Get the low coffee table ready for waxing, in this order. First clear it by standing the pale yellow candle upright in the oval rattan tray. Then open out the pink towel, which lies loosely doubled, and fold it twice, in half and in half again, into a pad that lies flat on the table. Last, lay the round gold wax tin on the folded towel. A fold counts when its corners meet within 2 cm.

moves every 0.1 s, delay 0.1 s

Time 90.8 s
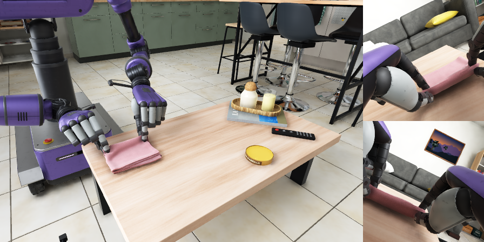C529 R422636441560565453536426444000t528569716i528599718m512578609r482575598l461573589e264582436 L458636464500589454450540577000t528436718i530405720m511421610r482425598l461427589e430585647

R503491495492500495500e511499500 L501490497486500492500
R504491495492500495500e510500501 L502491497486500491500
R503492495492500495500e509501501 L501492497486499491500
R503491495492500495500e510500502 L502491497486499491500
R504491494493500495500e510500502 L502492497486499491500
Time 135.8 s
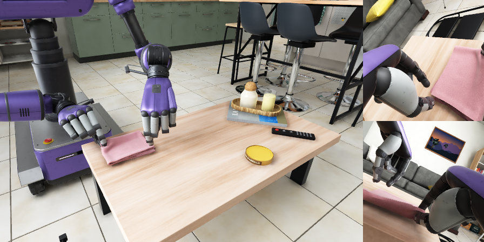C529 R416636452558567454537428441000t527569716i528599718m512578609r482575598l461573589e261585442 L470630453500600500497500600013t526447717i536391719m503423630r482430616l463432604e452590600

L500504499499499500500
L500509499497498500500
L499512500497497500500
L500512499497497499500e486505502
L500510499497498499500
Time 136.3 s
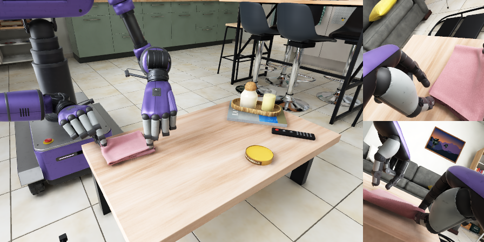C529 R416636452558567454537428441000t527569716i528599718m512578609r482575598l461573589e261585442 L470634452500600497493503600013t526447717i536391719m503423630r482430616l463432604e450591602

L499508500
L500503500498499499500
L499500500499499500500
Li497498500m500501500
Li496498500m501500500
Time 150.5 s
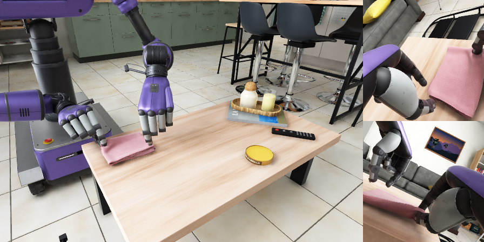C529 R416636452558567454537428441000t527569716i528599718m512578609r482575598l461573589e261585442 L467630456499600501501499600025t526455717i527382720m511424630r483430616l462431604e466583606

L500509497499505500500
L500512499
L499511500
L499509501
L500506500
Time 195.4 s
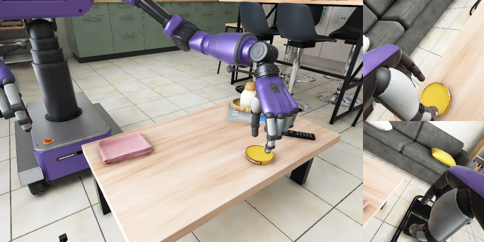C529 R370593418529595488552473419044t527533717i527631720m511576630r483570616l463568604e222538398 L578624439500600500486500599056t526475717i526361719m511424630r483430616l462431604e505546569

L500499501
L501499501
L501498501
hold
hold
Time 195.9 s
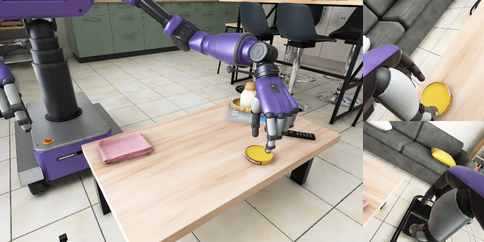C529 R370593417529595488552473419044t527533717i527631720m511576630r483570616l463568604e222538398 L579625439500600500486500599056t526475717i526361719m511424630r483430616l462431604e505546569

hold
hold
Lt500505501i501493501m499500507r499500502
Lt500518502i504479502m498493537r499502523l502504509
Lt500529502i507472502m496455574r497482567l502500544
Lt501529500i509467498m497412575r493433590l495460579
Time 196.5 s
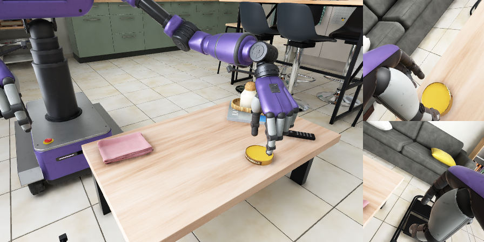C529 R370593417529595488552473419044t527533717i527631720m511576630r483570616l463568604e222538398 L579624439500600500486500599079t526488719i529345721m509421659r482433633l464435612e505546569

Lt501523497m498409543r496393565l485399565
Lt500514496i503489497r499412523l487396524
Lm500477499l495442495
Lr501485497l501483493
Lt500501500l500492495
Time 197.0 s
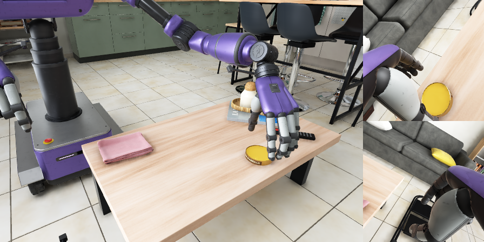C529 R370593418529595488552473419044t527533717i527631720m511576630r483570616l463568604e222538398 L579624439500600500486500599168t526518716i537318718m507319719r478320713l451327684e505546569

hold
Ll499493496
hold
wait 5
L499507501t500486502i500512502m500509501r500508500l499508504
L499515500t500482502i500517502m500513501r500513500l500512506
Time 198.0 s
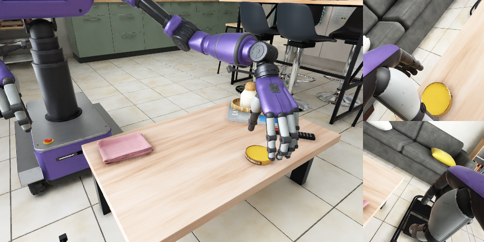C529 R370593417529595488552473419044t527533717i527631720m511576630r483570616l463568604e222538398 L579625439500600500486500599168t526518716i537318718m507318719r478316712l452324683e505546569

L499523500t500485501i500514501m500513501r500513500l500506503
L500523499t500491500i500509500m500511500r500513500l500502501
L500520500i500502500m500504500r500506500
L499516501i500503500m500504500r500506500
L498512501t500499500i500499500m500500499
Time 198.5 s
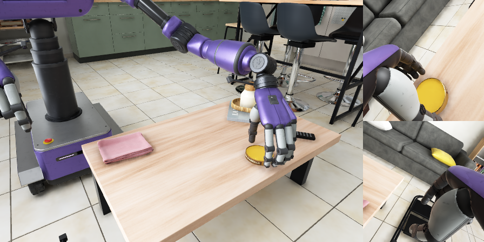C529 R370593417529595487552473419044t527533717i527631720m511576630r483570616l463568604e222538398 L579636439499600500486500599135t527497718i536337720m507335720r478335712l452335688e503547565

L499508502t500494501i500502500m500501500
L499504501t500499500i500499500
Lt500495500i500502500m500502500
Lt500490500i500505500m500504500
Lt500487501i500507501m500505500
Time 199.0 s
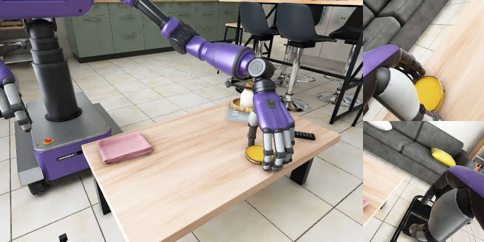C529 R370593417529595488552473419044t527533717i527631720m511576630r483570616l463568604e222538398 L578640439500600499486501599128t527493718i536339720m507337719r479338712l452335688e502549564

Lt499500499i500501499r500505500l500503501
L500499501t499505499i500506499m500510500r500513500l500510503
Li500508499m500512500r500513500
Li500512500m500512500r500512500l500511501
Lt500501500i500512500m500512500r500505500l500506500
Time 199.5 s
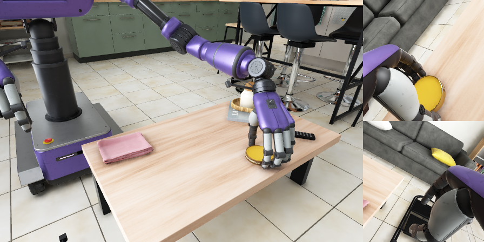C529 R370593417529595488552473419044t527533717i527631720m511576630r483570616l463568604e222538398 L579640439500600500486500599115t526492718i536350719m507350719r479351712l452345691e502549564

Lt500493500i500501500m501500500l500504500
Lt501486500i500502500m500499500r500501500l500502500
Lt501482500i500503500m500499500
Lt501483500i500508500m500504500r500503500l500504500
Lt501484499i500511499m500506499r500505500l500504500
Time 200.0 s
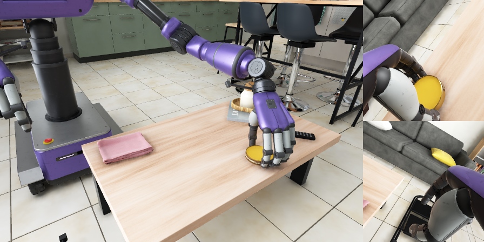C529 R370593417529595488552473419044t527533717i527631720m511576630r483570616l463568604e222538398 L579640439500600500486500599103t526484718i536354719m507354719r479356712l452353691e502549565

Li500512499
Lt500485499l500502500
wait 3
L499498501
hold
hold
L499490501
L499480501
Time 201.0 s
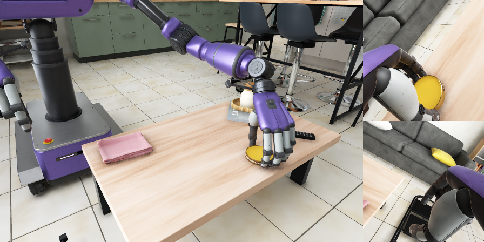C529 R370593417529595488552473419044t527533717i527631720m511576630r483570616l463568604e222538398 L579640439500600500486500599102t526484718i537355719m507356719r479360712l452357691e502549564

L499468500
L496460500
L482461502
L468467504
L455480504
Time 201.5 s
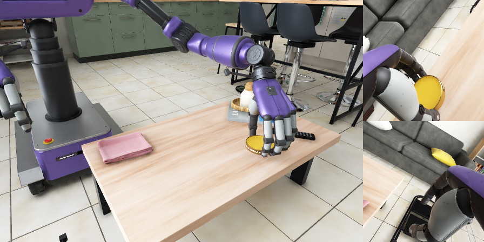C529 R370593417529595488552474419044t527533717i527631720m511576630r483570616l463568604e222538398 L575625439501600499486501599102t526484718i537355719m507356719r479360712l452357691e504548572

L449491505
L446498505
L446499505
L446500505
L446500505
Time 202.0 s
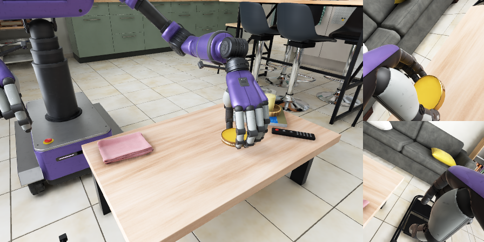C529 R370593417529595488552474419044t527533717i527631720m511576630r483570616l463568604e222538398 L549619441503600498485502599102t526484718i537355719m507356719r479360712l452357691e499557588

L446501505
L446500504
L445500505
L445500505
L445500505
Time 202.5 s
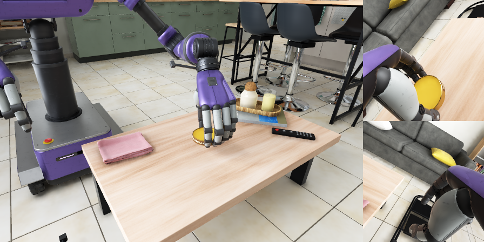C529 R370593417529595488552474419044t527533717i527631720m511576630r483570616l463568604e222538398 L521620444502600498485502599102t526484718i537355719m507356719r479360712l452357691e492565597

L445500504
L445500504
L445500505
L445500505
L445500504
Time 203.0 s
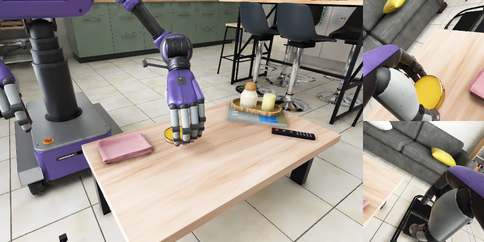C529 R370593417529595488552474419044t527533717i527631720m511576630r483570616l463568604e222538398 L492620447502600498485502599102t526484718i537355719m507356719r479360712l452357691e484572601

L446499504
L447500504t502484500i499511500
L449500504
L452500504
L456499504
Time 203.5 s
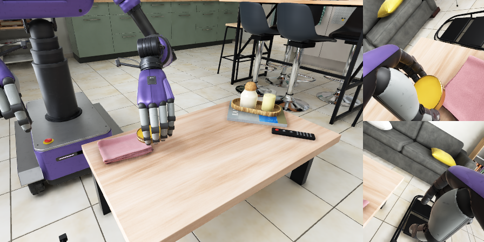C529 R370593417529595488552474419044t527533717i527631720m511576630r483570616l463568604e222538398 L465621450501600499485501599102t527484718i536355719m507356719r479360712l452357691e473579601

L460500504
L463504503
L468506502
L473511502
L480514502
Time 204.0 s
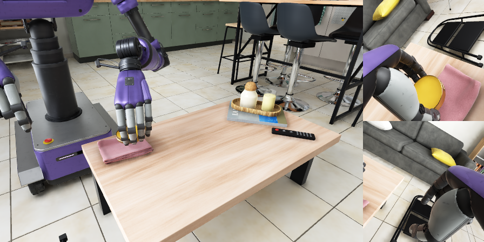C529 R370593417529595488552474419044t527533717i527631720m511576630r483570616l463568604e222538398 L444623452501600499485501599102t527483718i536355720m507356719r479360712l452357691e463585600

L488517502
L497517501
L500515501t500485499
L500512501
L500508501
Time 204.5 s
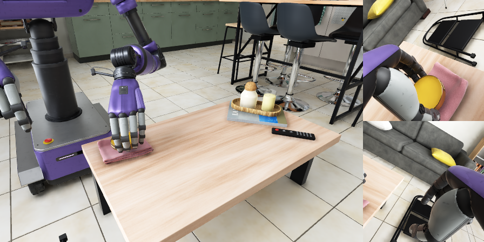C529 R370593417529595488552474419044t527533717i527631720m511576630r483570616l463568604e222538398 L439632452500600500486500599102t527483718i536355720m507356719r479360712l452357691e459587602

L500506501t500483499i500511499m500505500r499501500
hold
hold
hold
hold
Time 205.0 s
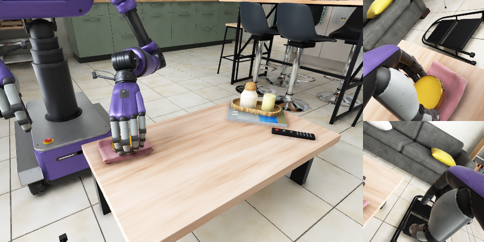C529 R370593418529595488552473419044t527533717i527631720m511576630r483570616l463568604e222538398 L439635452500600500486500599102t526483718i536355719m507356719r478361713l452357691e458587603

L499500500t501486500i500509500m500503500r500498500l500499500
Lt500497500i500498500m500495500r500489501l500490500
L499499501t500510500i500487500m500487500r500480501l501485499
Lt500514500i500485500m500486500r500480500l501485498
Lt500515500i500487500m500488500
Lt500507500i500495500l500495498
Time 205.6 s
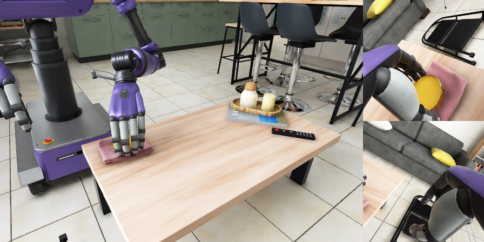C529 R370593417529595488552473419044t527533717i527631720m511576630r483570616l463568604e222538398 L439635452500600500486500599122t526492718i537343720m507344719r478342714l452341690e458587603

Ll499496499
L500499500t500499500
Lt500498500i500501500m500501500r501505500l500503501
L500498500t501495500i500503500
Lt501492501i500504501m500503500l500504502
